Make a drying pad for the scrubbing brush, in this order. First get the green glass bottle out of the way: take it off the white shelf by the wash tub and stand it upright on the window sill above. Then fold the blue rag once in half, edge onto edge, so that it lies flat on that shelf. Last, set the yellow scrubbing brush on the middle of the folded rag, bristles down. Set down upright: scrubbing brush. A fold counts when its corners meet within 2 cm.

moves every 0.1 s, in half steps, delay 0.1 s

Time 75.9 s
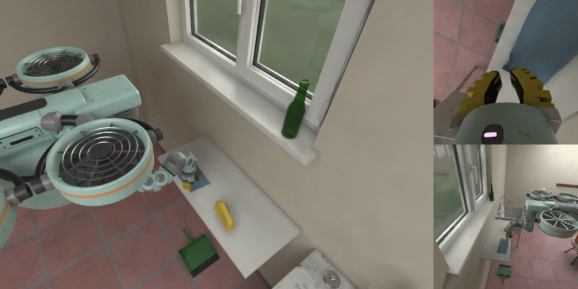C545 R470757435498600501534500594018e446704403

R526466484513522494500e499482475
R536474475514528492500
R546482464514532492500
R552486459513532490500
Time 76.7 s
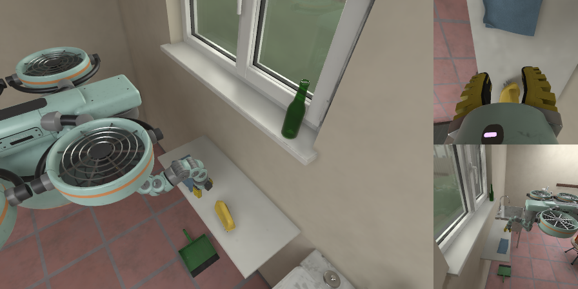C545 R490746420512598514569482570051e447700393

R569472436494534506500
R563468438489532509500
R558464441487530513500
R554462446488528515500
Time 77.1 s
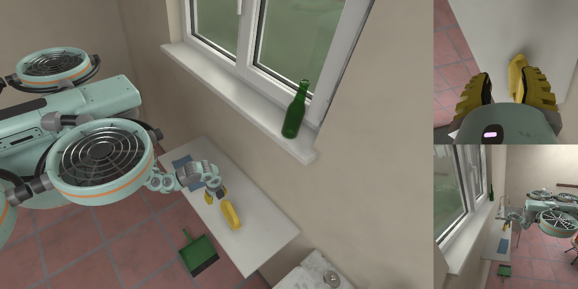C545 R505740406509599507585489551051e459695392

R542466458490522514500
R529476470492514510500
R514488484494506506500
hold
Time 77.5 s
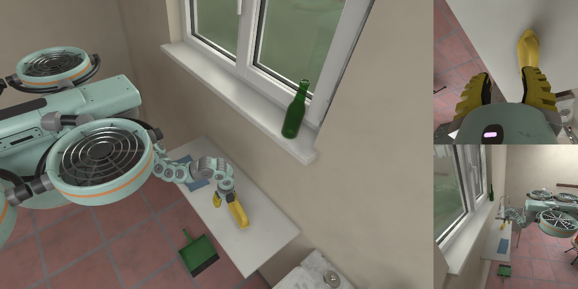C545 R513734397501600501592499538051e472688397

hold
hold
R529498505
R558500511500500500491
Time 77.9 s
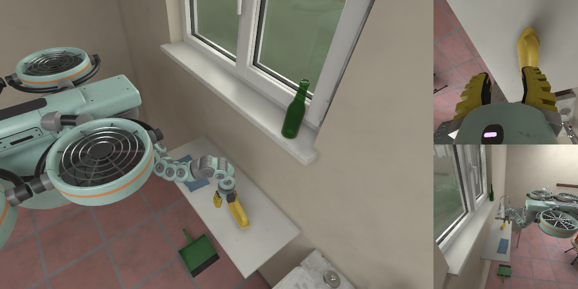C545 R514734397500600500592500538051e473687398

R570504518e571486557
R566510516500500500500e569480547
R558520506499500498500e560476533
R538540497
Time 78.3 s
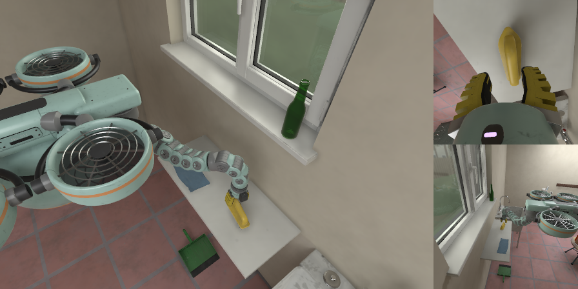C545 R529737401499600501592501539045e490682412

R518556487
R507556489
R506548494
R504540495
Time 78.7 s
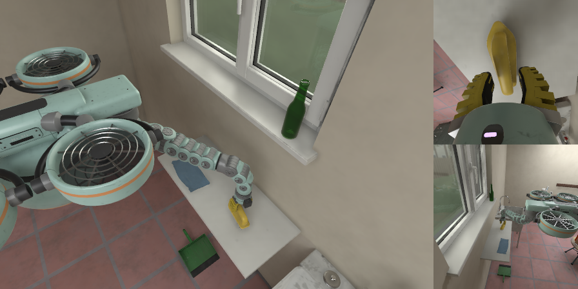C545 R531748399499600500592501539044e495681411

R502532496
R500518500
hold
hold
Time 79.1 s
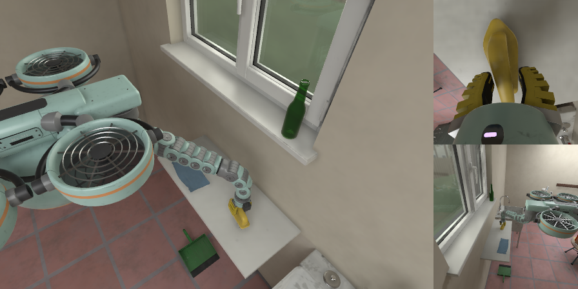C545 R531753399500600500592500538044e495683408

R502500499500498500460
R500500500500498500460
R502498499500500500460
hold
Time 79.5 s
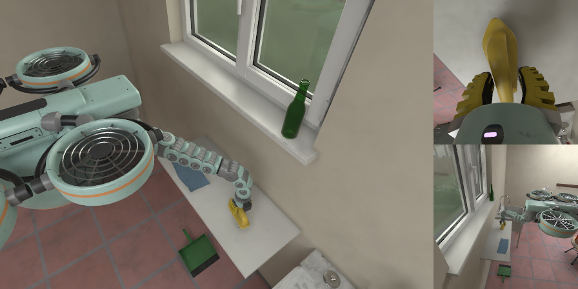C545 R531753399500600500592500539044e495683408

R501500497
R498502501502500499461
R500500500
hold
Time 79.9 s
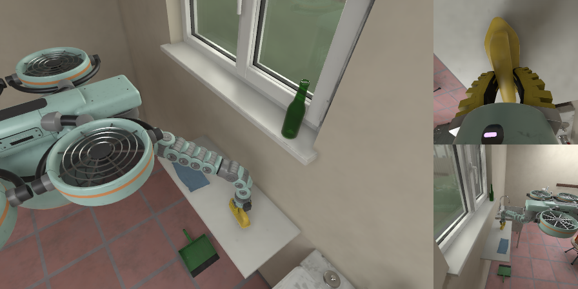C545 R532753399500600501592500539025e495683408

R500500500
hold
hold
Re494514499
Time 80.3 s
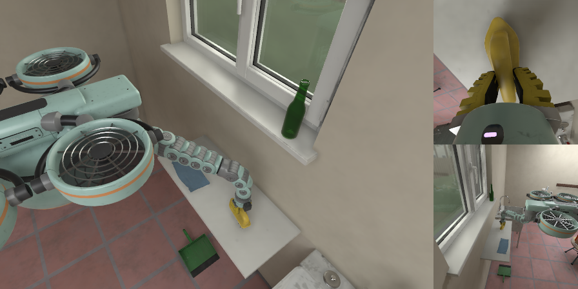C545 R532752399500600501592500539023e496682408

hold
Re491516494
hold
Re496502490
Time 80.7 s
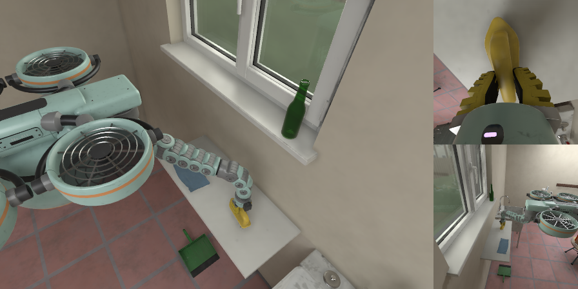C545 R532752399500600500592500539023e494685407

hold
R497492499498500501500e494500490
R497476502e486506492
R499462503e483500496
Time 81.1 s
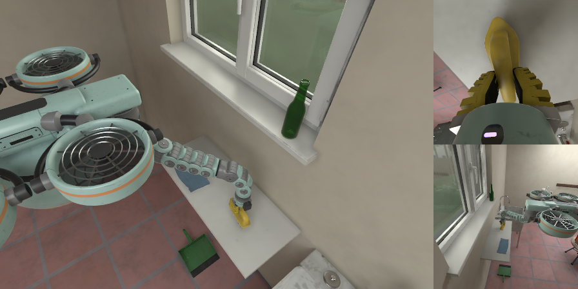C545 R531751399500600499592500539023e494685406

R496460512e487494501
R486472530501498502500e478502518
R474484553e473514540
R467490572500496500500e465522566
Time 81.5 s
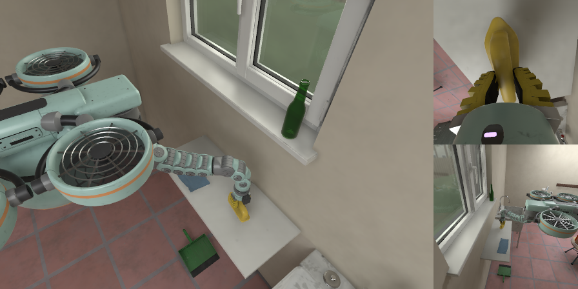C545 R529744404500600500592500540023e489686407

R459494582500494500500e460530591
R450500587e457526602
R444502589499496503500
R441500583499494503500
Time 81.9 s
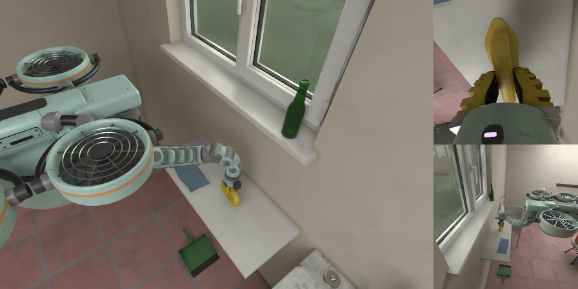C545 R518743423501600500590499543023e478693431

R433502581499494503500
R430502576499494503500
R428502570498494501500
R426502567498494501500
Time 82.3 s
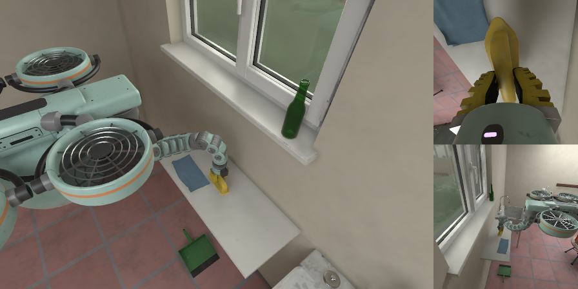C545 R503743439501600501589499546023e464694451

R424500563497494502500
R422498560497494502500
R421496558498494501500
R419496555498494501500e419506540
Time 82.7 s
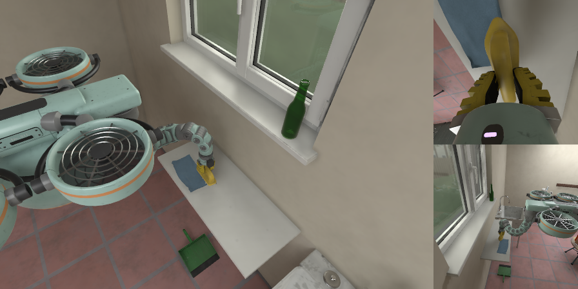C545 R488742451501600500588499548023e452694461

R419494552498494501500e418510532
R424496549498494501500e420502526
R441512538
R463526523500496500500e457516498
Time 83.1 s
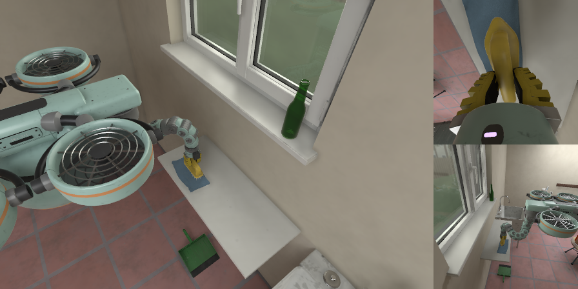C545 R471742461500600500586500552023e434694468

R485530509e479526489
R495528503
R501514502
hold
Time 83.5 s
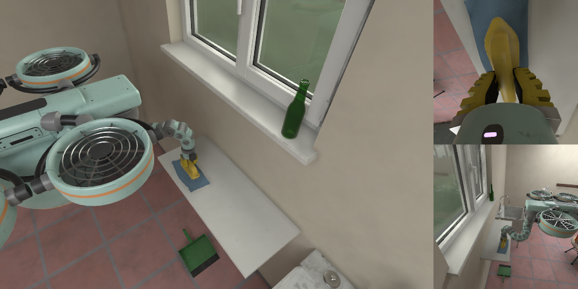C545 R468748464500600500585500553023e428698467

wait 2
R500500500
R500506500
R500510500
R500510500
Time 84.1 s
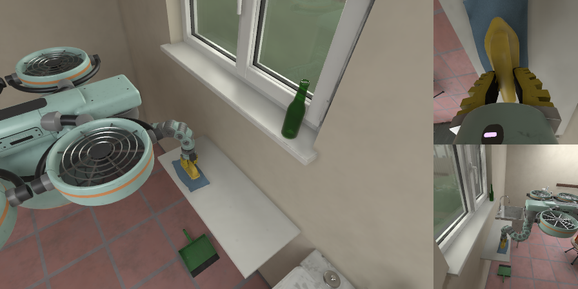C545 R468749464500600500585500553023e428698467

R500510500
R500510500
R500510500e499512494
R500510500e500516493
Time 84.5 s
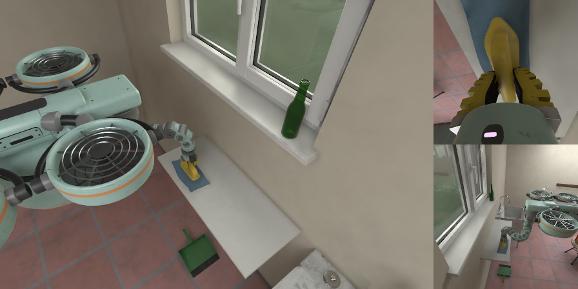C545 R468752463500600500585500553023e427700466

R500498500e500500500
hold
hold
hold
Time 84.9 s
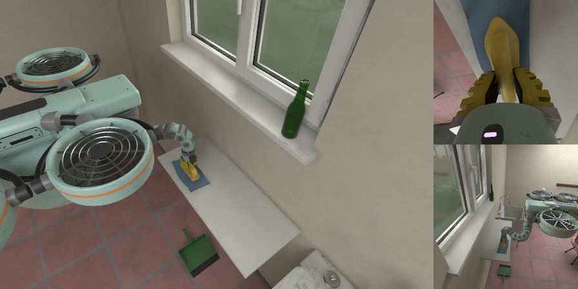C545 R468752464500600500585500553023e427700466

hold
R500500500
R500500500500500500540
R500500500500500500540
R500500500500500500540
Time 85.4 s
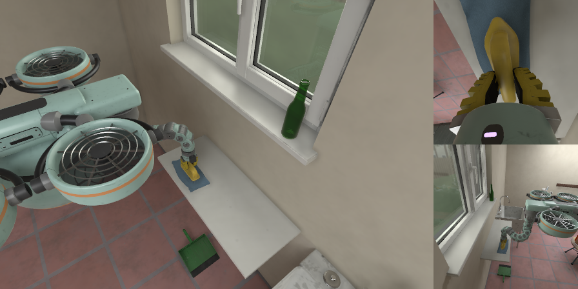C545 R468752463500600500585500553023e427700466

R500500500500500500535
hold
hold
hold
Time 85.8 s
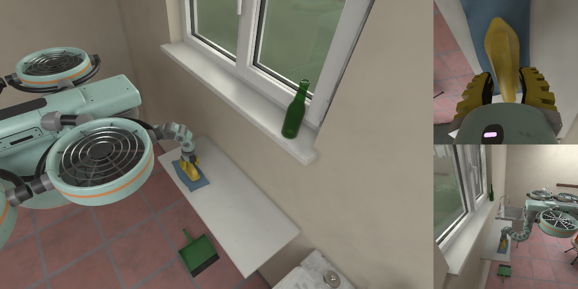C545 R468752463500600500585500553049e427700466

hold
hold
hold
R502472499
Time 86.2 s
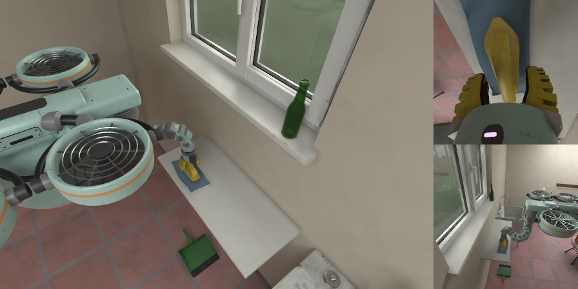C545 R468752463500600500585500553060e427700466

R503442501499500498500e504468518
R500430504495500496500e498456527
R498432504489500490500e489462528
R497440502483500484500e475466527
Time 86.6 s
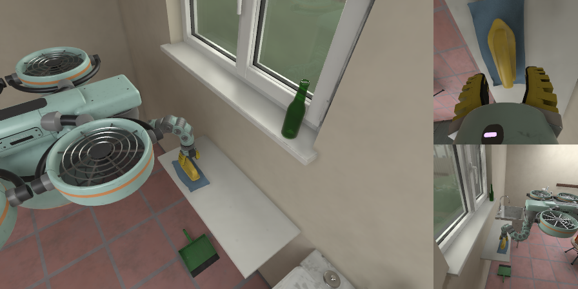C545 R468738464505600496585498553060e426693470

R497450502480500479500e463474523
R497454502476500477500e458486519
R498452501476502477500e459484518
R498436501482502478500e466472521
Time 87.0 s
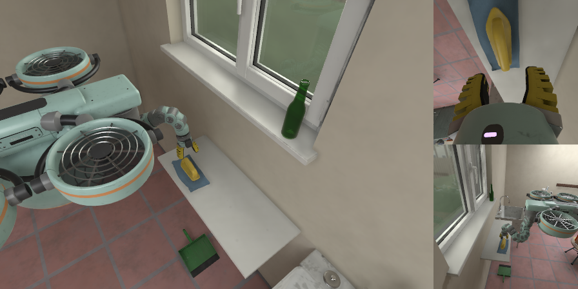C545 R468727464521596481584492553060e418688475

R497422502486500481500e470462523
R497432502491500485500e479466523
R498454501492500491500
R499478498e491480508
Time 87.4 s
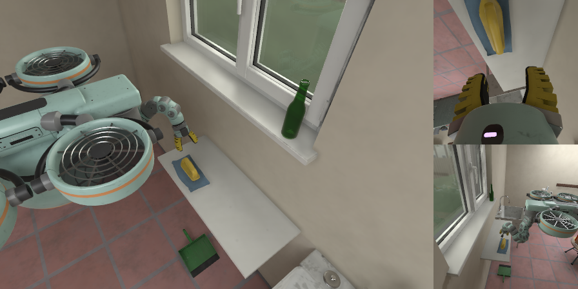C545 R467714464532591475583486554060e413683478

Re494488501
hold
R500500500
hold
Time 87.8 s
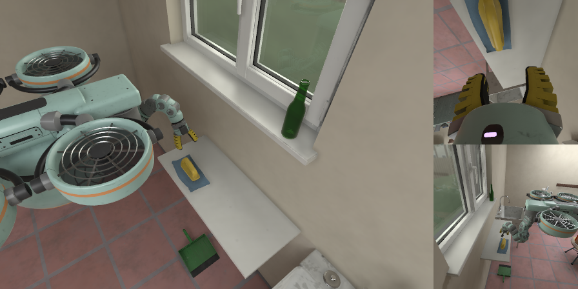C545 R467712464532591473583487554060e413680479

hold
hold
hold
hold
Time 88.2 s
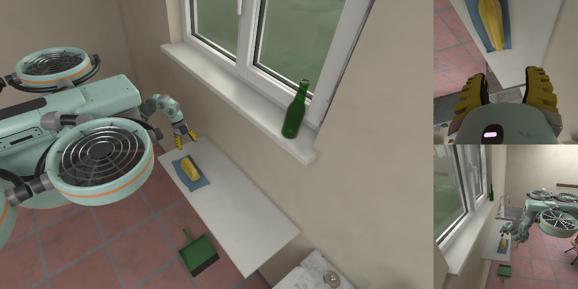C545 R467712464532591473583487554060e413680479

hold
hold
hold
hold
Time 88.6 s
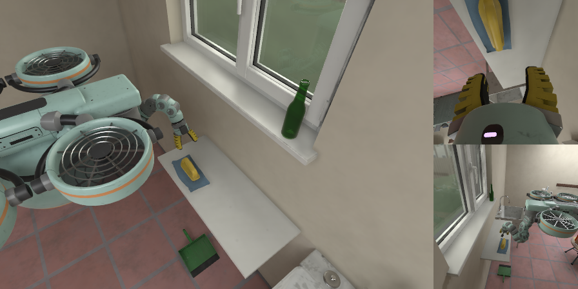C545 R467712464532591473583487554060e413680479

done
